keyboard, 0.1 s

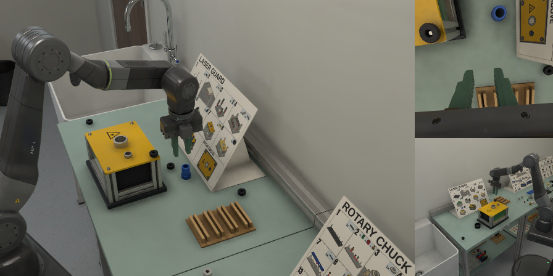R -84 870 1198, -3 100 7, 92 0 39, 26. Base. Camera 1923, -1 57 82, 100 1 0

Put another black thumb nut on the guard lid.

> d17 f2 s8 i1 z10
